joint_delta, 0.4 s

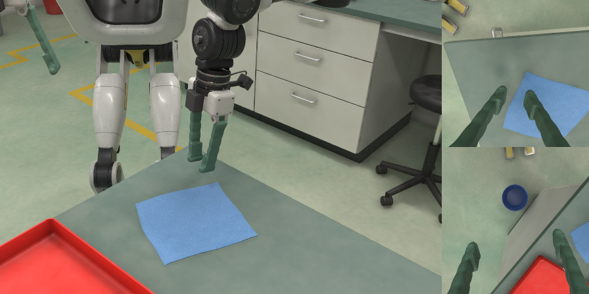R joints 145 17 -101 96 -84 23 168, 557 -122 1065, 0 0 -100, 0 100 0, 124. L joints 110 36 -81 95 -83 -8 88, 602 219 879, 9 -14 -99, 86 52 0, 30. Torso joints 412. Camera 1388 230 1408, -84 3 -54, 3 100 0

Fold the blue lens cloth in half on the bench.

R500500500501501500501500 L594328311287543604393500
